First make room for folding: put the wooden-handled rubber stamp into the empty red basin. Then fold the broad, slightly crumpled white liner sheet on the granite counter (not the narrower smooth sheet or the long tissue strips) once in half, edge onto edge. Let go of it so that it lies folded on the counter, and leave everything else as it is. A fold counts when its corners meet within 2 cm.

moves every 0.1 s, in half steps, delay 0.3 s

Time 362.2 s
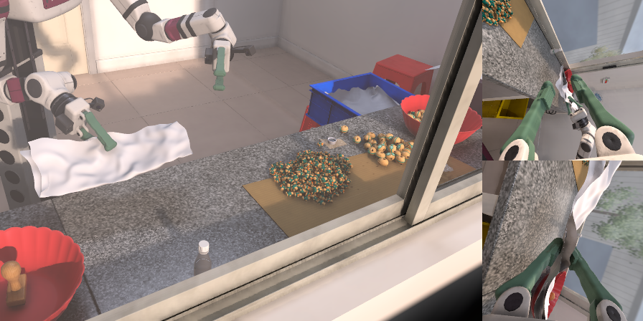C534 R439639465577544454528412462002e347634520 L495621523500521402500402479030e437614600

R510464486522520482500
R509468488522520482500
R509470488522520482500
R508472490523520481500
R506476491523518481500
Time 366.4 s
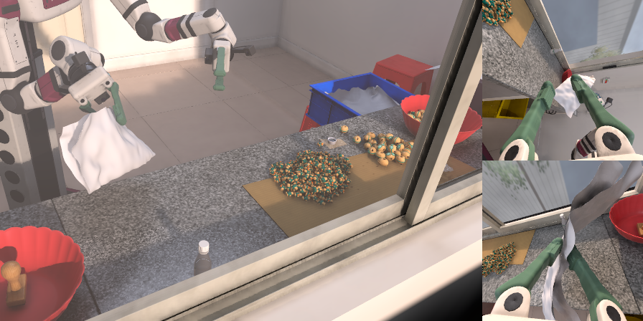C534 R447618453562540432424554463002e370635509 L495621523500521402500402479030e437614600

R499516498521518477500
R499518498521518477500
R499520498521518480500
R501522497521520480500
R501524497520520478500
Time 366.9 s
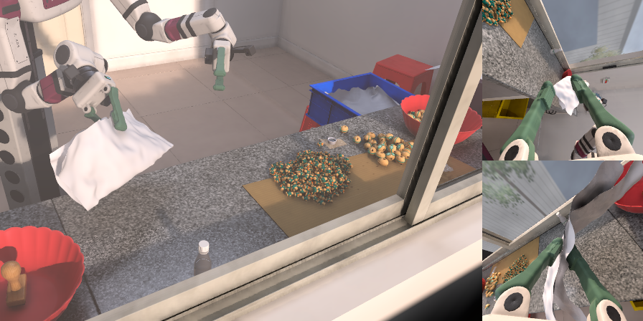C534 R447622452558542430434574488002e370635510 L495621523500521402500402479030e437614600

R499526498520520478500
R499530498521520480500
R499534498519518481500
R499538498519520481500
R499546498519520481500
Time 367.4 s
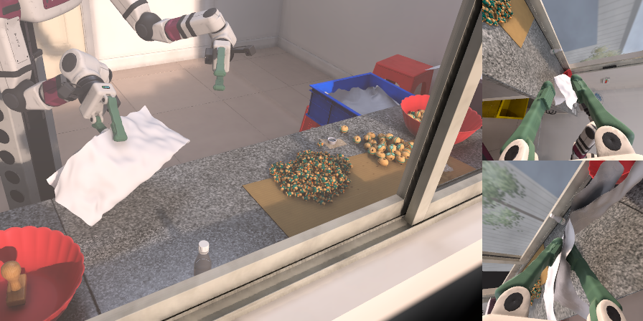C534 R447629452553544428452586518002e370635513 L495621523500521402500402479030e437614600

R500550500517518482500
R498532501511512488500
R498510501
hold
R500500500
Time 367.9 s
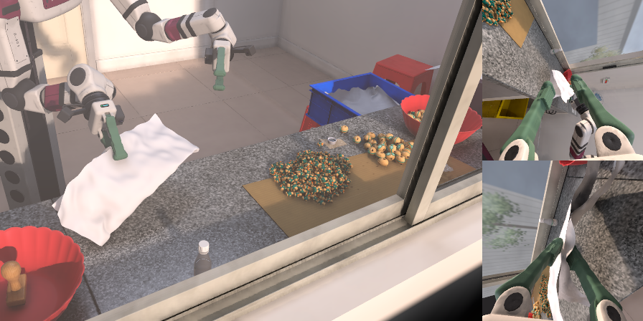C534 R446641451548548427472588539002e368635514 L495621523500521402500402479030e437614600

hold
hold
hold
hold
hold
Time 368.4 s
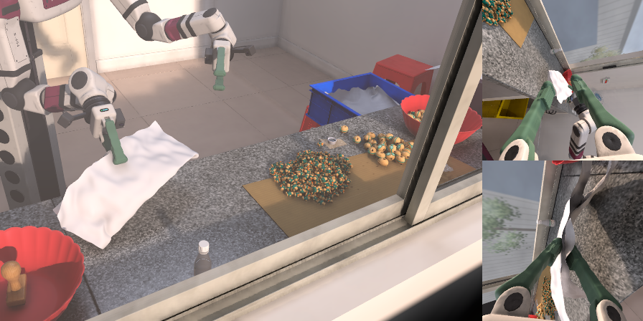C534 R446642451548548427474588540002e368635514 L495621523500521402500402479030e437614600

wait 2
R509512499504506502500
R518524498505510504500
R521530499505510504500
R516532499506510501500
R513532499506508501500
R513530499507508503500
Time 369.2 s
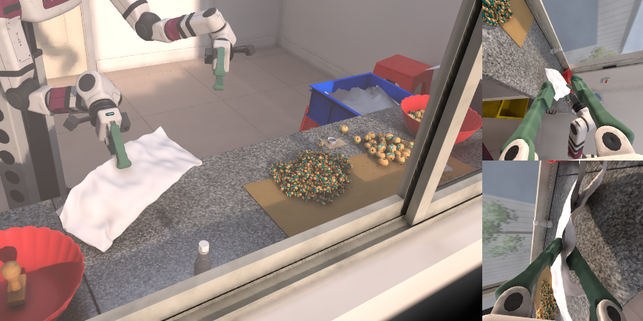C534 R449646451543551425474586544002e373635514 L495621523500521402500402479030e437614600

R512532500507508503500
R512534500504508502500
R509534499504506502500
R507534500506504501500
R504534500
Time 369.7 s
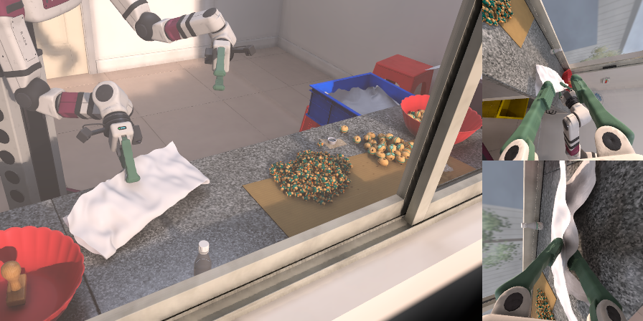C534 R453655451535556425476583550002e378634513 L495621523500521402500402479030e437614600

R503532501
R502520499
hold
hold
hold
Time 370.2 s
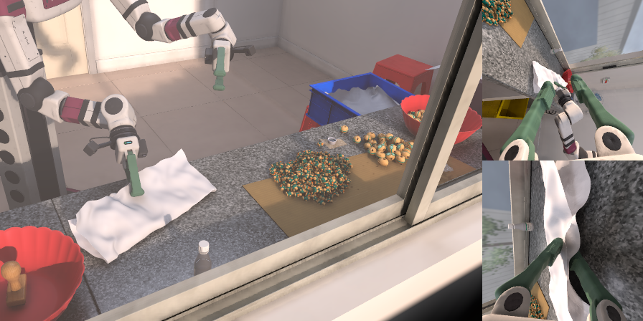C534 R454663450533557425477582553002e380634512 L495621523500521402500402479030e437614600

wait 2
R500500500498500501509
R501500497497498499519
hold
R501500497499496498530
R501498497497496499500
R499494498497496499531
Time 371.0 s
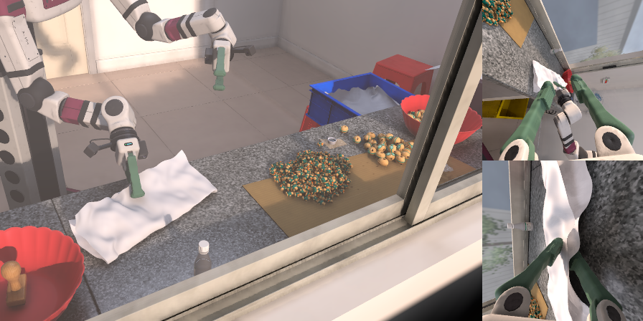C534 R454663450534557425476582551003e380634512 L495621523500521402500402479030e437614600

R500492500497494499500
R498492504499490498520
R490492514499482498500
R480494524500474500503
R477496531500470500500
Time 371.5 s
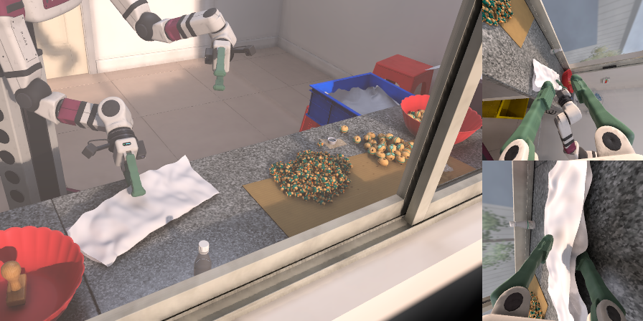C534 R455662450538555426475584549042e377634512 L495621523500521402500402479030e437614600

R477496531500470500500
R477498531501470502500
R477500531504468502500
R476500529504468502500
R476496529502472503500
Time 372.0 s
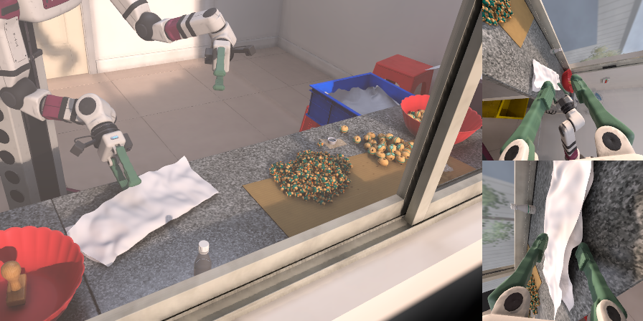C534 R449661457555555438463583541050e363636517 L495621523500521402500402479030e437614600

R473492529503476505500
R473488524503478505500
R472482520503482505500
R476480517503486505500
R486488511502492503500
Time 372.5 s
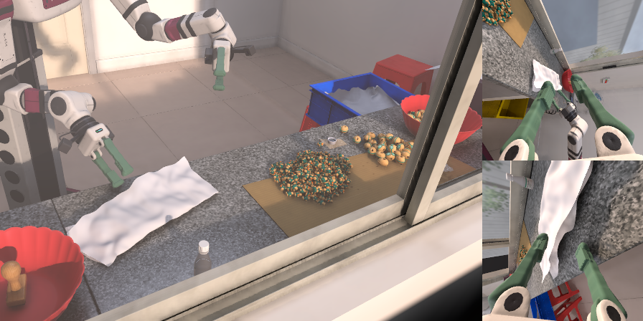C534 R442660465568559456451581532050e352635519 L495621523500521402500402479030e437614600

hold
R500500500501500502500
hold
hold
hold
